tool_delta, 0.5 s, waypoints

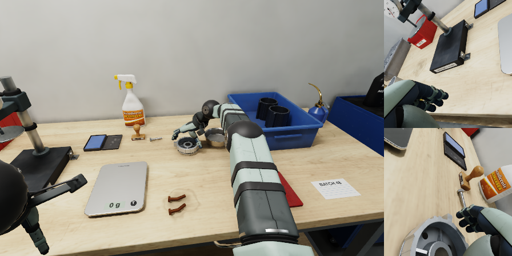R -21 478 679, 0 100 -1, -89 0 46, 81, tips 13 -24 95, 18 106 93, 3 103 97, -11 103 94. L -289 342 211, 0 100 0, 80 0 -61, 81, tips 13 10 103, 18 -89 104, 3 -89 105, -11 -90 102. Camera 513, 0 51 86, 100 0 0

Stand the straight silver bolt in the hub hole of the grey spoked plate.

R501500457t501500500i500497503m500500500r500500500 L500500500500500500500
